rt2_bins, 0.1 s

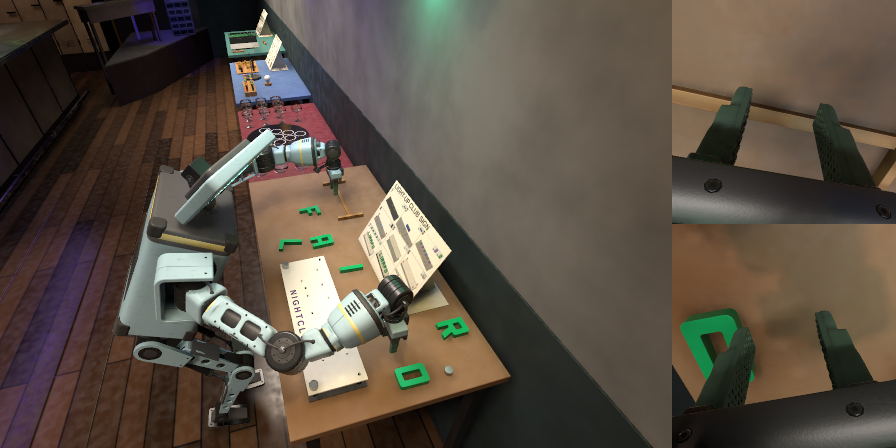R 585 -463 84, -1 -1 -100, 0 100 -1, 47. L 654 393 61, 0 -1 -100, 0 100 -1, 47. Base. Camera 284 -1030 1018, 20 76 -62, 96 -27 -2

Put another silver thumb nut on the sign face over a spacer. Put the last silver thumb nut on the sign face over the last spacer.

0 128 128 128 128 128 128 146 128 128 128 128 128 128 145 146 117 128
